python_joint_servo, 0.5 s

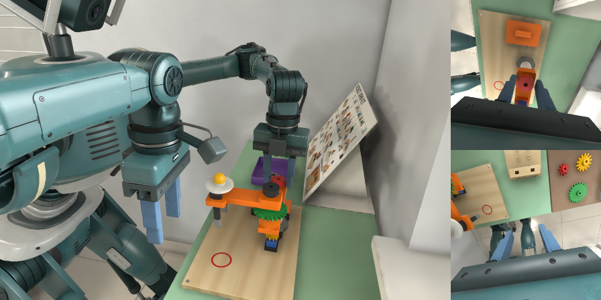R joints 125 54 -101 133 -63 89 -103, 299 -181 959, 0 -1 -100, 0 -100 1, 52. L joints 98 34 -92 104 97 -90 154, 436 108 888, 0 0 -100, 99 -10 0, 39. Torso joints 279. Base. Camera 483 -530 1253, -23 88 -42, 97 25 0
right.servo_j([2.180, 0.942, -1.771, 2.328, -1.107, 1.557, -1.794])
right.gripper.move(0.052)
left.servo_j([1.712, 0.586, -1.613, 1.818, 1.693, -1.578, 2.696])
left.gripper.move(0.039)
torso.move(0.279)
base.move(0.000, 0.000, 0.000)

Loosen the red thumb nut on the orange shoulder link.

right.servo_j([2.183, 0.942, -1.768, 2.326, -1.103, 1.560, -1.795])
left.servo_j([1.702, 0.581, -1.595, 1.814, 1.685, -1.598, 1.631])
torso.move(0.278)
